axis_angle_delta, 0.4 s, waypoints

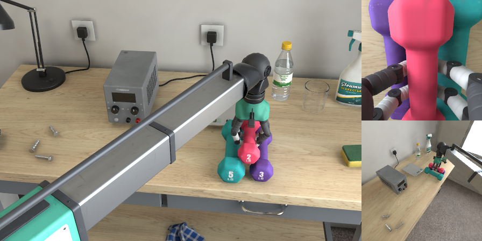R 854 -502 74, 0 0 -100, 0 100 0, 19, tips 18 -16 145, 18 19 145, -18 18 145, -18 -16 145. Camera -123 -462 895, 78 13 -61, 14 -99 -3

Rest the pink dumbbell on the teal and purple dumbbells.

position: 0.0 0.0 -0.6; rotation: -0.21 0.82 -0.53 0.1; gripper: 0.4; thumb: 0.1 2.8 -1.5; index: 0.1 -4.5 -3.1; middle: 0.1 -4.4 -2.9; ring: 0.1 4.0 -2.3
